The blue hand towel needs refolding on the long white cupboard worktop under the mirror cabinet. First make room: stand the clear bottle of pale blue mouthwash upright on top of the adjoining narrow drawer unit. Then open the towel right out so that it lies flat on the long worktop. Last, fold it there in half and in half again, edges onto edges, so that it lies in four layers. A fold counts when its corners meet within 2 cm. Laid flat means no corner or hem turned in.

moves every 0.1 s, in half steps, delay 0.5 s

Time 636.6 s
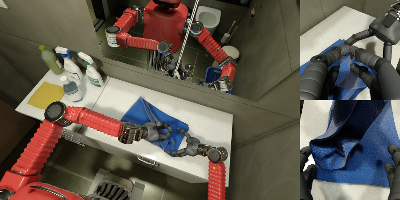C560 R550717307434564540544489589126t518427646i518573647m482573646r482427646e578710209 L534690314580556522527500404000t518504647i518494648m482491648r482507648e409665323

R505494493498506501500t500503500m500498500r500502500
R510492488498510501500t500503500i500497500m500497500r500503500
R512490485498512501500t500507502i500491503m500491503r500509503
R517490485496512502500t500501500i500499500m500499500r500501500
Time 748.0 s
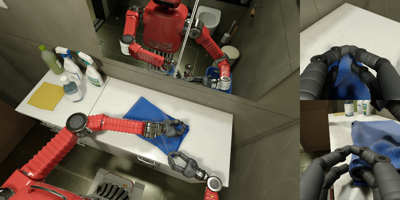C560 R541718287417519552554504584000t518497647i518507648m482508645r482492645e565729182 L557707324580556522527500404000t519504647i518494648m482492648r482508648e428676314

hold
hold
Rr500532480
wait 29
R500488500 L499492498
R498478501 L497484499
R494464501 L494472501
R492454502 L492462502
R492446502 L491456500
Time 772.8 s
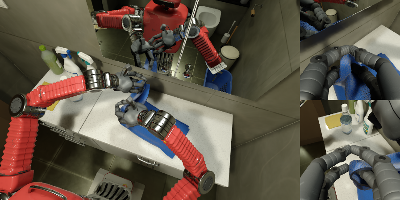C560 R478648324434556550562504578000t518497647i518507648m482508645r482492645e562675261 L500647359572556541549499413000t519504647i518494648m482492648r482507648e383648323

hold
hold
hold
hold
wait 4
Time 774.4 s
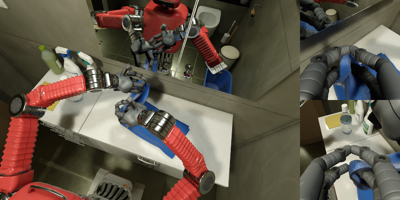C560 R478648324434556550562504578000t518497647i518507648m482508645r482492645e562675261 L500647359572556541549499413000t519504647i518494648m482492648r482507648e383648323

hold
hold
hold
hold
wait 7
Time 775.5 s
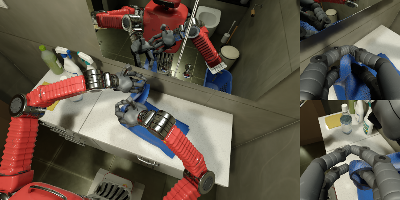C560 R478648324434556550562504578000t518497647i518507648m482508645r482492645e562675261 L500647359572556541549499413000t519504647i518494648m482492648r482507648e383648323

hold
hold
hold
hold
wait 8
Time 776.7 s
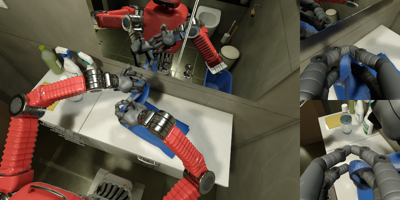C560 R478648324434556550562504578000t518497647i518507648m482508645r482492645e562675261 L500647359572556541549499413000t519504647i518494648m482492648r482507648e383648323

hold
hold
hold
hold
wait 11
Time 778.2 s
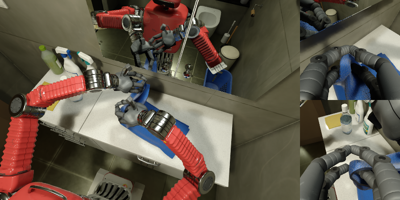C560 R478648324434556550562504578000t518497647i518507648m482508645r482492645e562675261 L500647359572556541549499413000t519504647i518494648m482492648r482507648e383648323

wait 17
R505504493 L504502495501502502500
R517512489501500502500 L512508492
R532526483503498505500 L524518485500504500500
R543536478505498506500 L533526481500506500500
R550542474505498506500 L538532478500508500500
R551542473505496506500 L540532477500510500500
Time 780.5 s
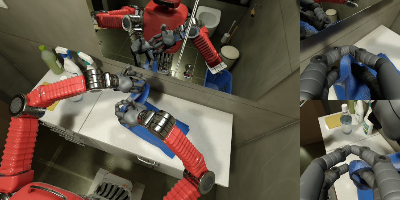C560 R478648324434556550562504578000t518497647i518507648m482508645r482492645e562675261 L500647359572556541549499413000t519504647i518494648m482492648r482507648e383648323

R551546472504496507500 L540534477500510500500
R551548473504498507500 L541534479500508500500
R551548472505498506500 L540536477502508499500
R549548472505496506500 L539538475502510499500
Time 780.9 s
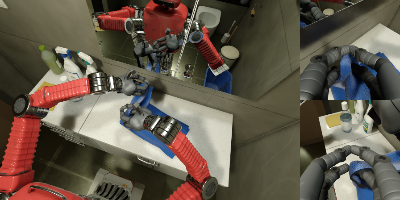C560 R484654321432553551561504579000t518497647i518507648m482508645r482492645e567681254 L505652356573556539547500412000t519504647i518494648m482492648r482507648e386649324

R546548472505496506500 L538538473500510500500
R546552472505498509500 L539540475500510500500
R548552471505498509500 L540540473499510498500
R546550472506498508500 L536540474499510498500
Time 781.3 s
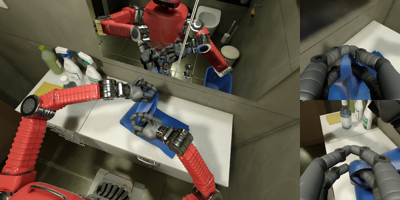C560 R495663316428547551560504580000t518497647i518507648m482508645r482492645e574693240 L514659352576556533541500409000t519504647i518494648m482492648r482507648e392653324

R544548473506498508500 L535538475500508500500
R544548473504498507500e503514424 L535536475500506500500
R541546474504496507500e500510435 L532532474500506500500
R540542477505496506500e496514444 L527532479
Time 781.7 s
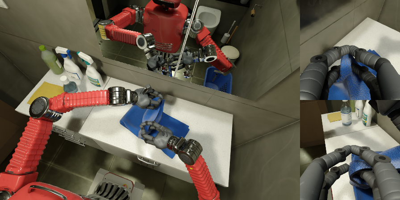C560 R504673311426542552558503581000t518497647i518507648m482508645r482492645e578702223 L521667347577556529535500406000t519504647i518494648m482492648r482508648e398658324

R540542477505498506500 L525530478
R539542475503498505500 L525530478
R537540476503496505500 L524528476
R535538477503496505500 L521528480
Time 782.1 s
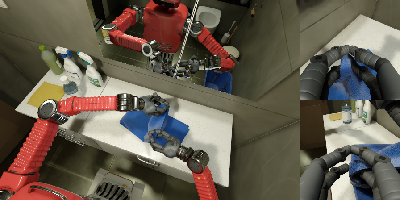C560 R515685304422534552557504582000t518497647i518507648m482508645r482492645e579706205 L530677341580556523528499404000t519504647i518494648m482492648r482508648e404663324

R534540478503498505500 L523528479
R532538479503500505500 L521524480
R527534482503498505500 L518522482
R525530483 L515520481
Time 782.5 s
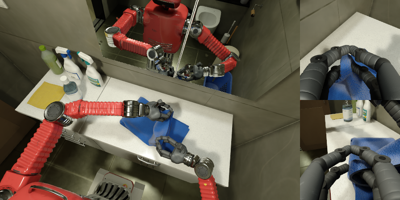C560 R524695300420529552555503583000t518497647i518507648m482508645r482492645e578710194 L536684337580556522527499404000t519504647i518494648m482492648r482508648e408666323

R523530484501500502500 L516520483
R523530484501500502500 L513518482
R521530484502500504500 L513518482
R522528486 L514518484
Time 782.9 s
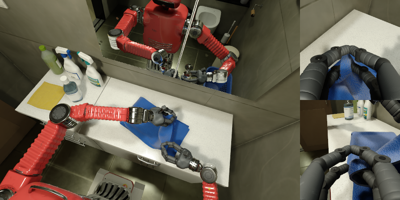C560 R531703295418524552554504584000t518497647i518507648m482508645r482492645e574716187 L541691333580556522527499404000t519504647i518494648m482492648r482508648e413669322

R521526484501500502500 L515516485
R519522488503500501500 L511512486
R512514492 L506508490
R504506495 L503504494
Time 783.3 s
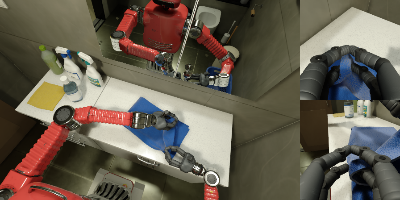C560 R536710292417522552553504584000t518497647i518507648m482508645r482492645e571720184 L544696330580556522527499404000t519504647i518494648m482492648r482508648e416671321

R501500497 L501500497
hold
hold
R499498498
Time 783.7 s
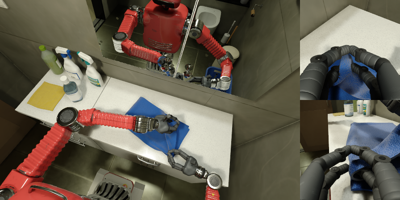C560 R541716289417519552554503584000t518497647i518507648m482508645r482492645e569724181 L547700327580556522527499404000t519504647i518494648m482492648r482508648e419673320

hold
hold
hold
hold
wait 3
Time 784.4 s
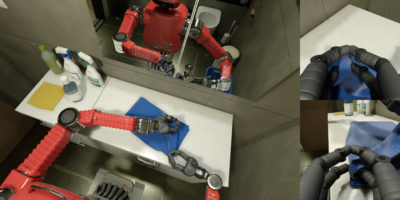C560 R542718289417519552554503584000t518497647i518507648m482508645r482492645e568724181 L548701326580556522527499404000t519504647i518494648m482492648r482508648e419674319

hold
hold
hold
hold
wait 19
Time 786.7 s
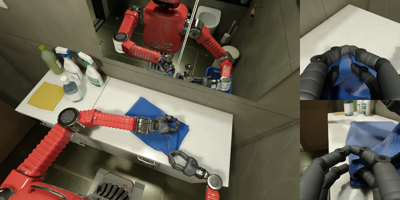C560 R542718289417519552554503584000t518497647i518507648m482508645r482492645e568724181 L548701326580556522527499404000t519504647i518494648m482492647r482508648e419674319

hold
hold
hold
hold
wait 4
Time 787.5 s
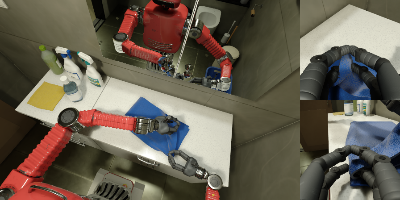C560 R542718289417519552554503584000t518497647i518507648m482508645r482492645e568724181 L548701326580556522527499404000t519504647i518494648m482492647r482508648e419674319

hold
hold
hold
hold
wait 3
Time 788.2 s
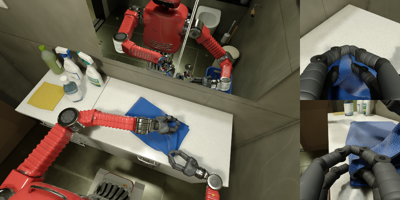C560 R542718289417519552554503584000t518497647i518507648m482508645r482492645e568724181 L548701326580556522527499404000t519504647i518494648m482492647r482508648e419674319

hold
hold
hold
hold
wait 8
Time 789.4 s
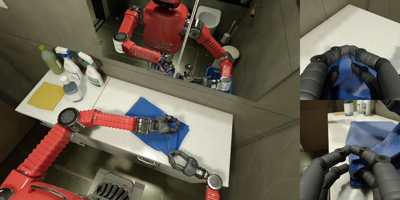C560 R542718289417519552554503584000t518497647i518507648m482508645r482492645e568724181 L548701326580556522527499404000t519504647i518494648m482492647r482508648e419674320

hold
hold
hold
hold
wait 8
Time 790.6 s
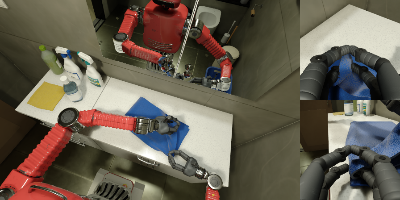C560 R542718289417519552554503584000t518497647i518507648m482508645r482492645e568724181 L548701326580556522527499404000t519504647i518494648m482492647r482508648e419674320

hold
hold
hold
hold
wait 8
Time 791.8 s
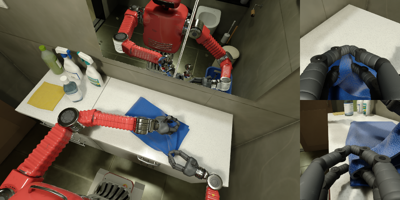C560 R542718289417519552554503584000t518497647i518507648m482508645r482492645e568724181 L548701326580556522527499404000t519504647i518494648m482492647r482508648e419674320

hold
hold
hold
hold
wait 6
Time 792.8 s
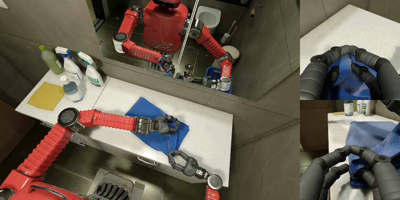C560 R542718289417519552554503584000t518497647i518507648m482508645r482492645e568724181 L548701326580556522527499404000t519504647i518494648m482492647r482508648e419674320

hold
hold
hold
hold
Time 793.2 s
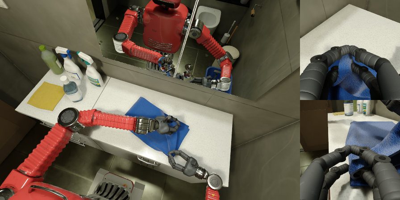C560 R541718289417519552554503584000t518497647i518507648m482508645r482492645e568724181 L548701326580556522527499404000t519504647i518494648m482492647r482508648e419674319

hold
hold
hold
hold
hold
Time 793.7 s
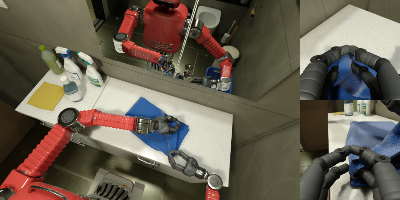C560 R542718289417519552554503584000t518497647i518507648m482508645r482492645e568724181 L548701326580556522527499404000t519504647i518494648m482492647r482508648e419674320

hold
hold
hold
hold
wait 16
